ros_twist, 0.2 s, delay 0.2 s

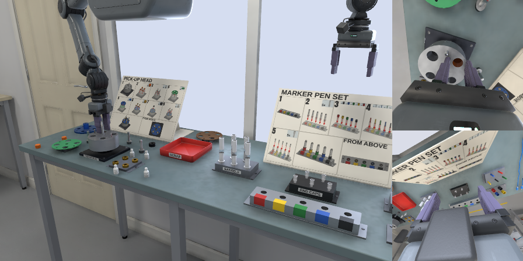R 434 -483 359, 0 0 -100, 0 -100 0, 94. L 28 361 95, 0 0 -100, 96 29 0, 36. Base. Camera -606 -776 496, 69 65 -32, 68 -74 -2

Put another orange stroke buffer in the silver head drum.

right_twist: {linear: {x: 0.000, y: 0.000, z: 0.000}, angular: {x: 0.00, y: 0.00, z: 0.00}}
right_gripper: {position: 0.094}
left_twist: {linear: {x: 0.015, y: 0.045, z: 0.075}, angular: {x: 0.00, y: 0.00, z: 0.00}}
left_gripper: {position: 0.036}
cmd_vel: {linear: {x: 0.000, y: 0.000}, angular: {z: 0.00}}
